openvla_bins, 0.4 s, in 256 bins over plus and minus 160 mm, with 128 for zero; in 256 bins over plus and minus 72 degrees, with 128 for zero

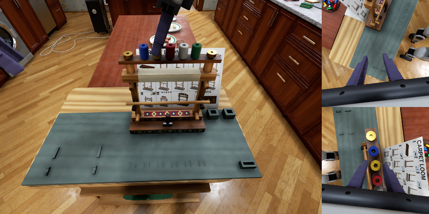R -9 -179 444, -30 57 76, 23 -73 64, 44. L -326 -100 332, 25 51 82, 53 64 -56, 44. Base. Head 0 49. Camera 613, 0 -66 -75

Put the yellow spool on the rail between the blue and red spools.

161 118 91 128 128 128 87 128 128 128 128 128 128 87 128 128 128 128 128
